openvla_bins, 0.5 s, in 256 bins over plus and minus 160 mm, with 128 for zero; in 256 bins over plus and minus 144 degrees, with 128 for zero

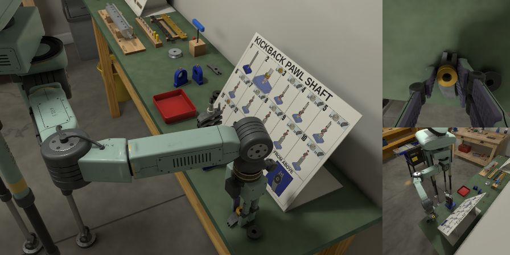R 122 205 882, 0 74 67, 54 57 -63, 31. Base. Camera 761, 0 -74 -67

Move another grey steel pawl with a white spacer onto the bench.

128 125 126 128 128 128 94 128 128 128
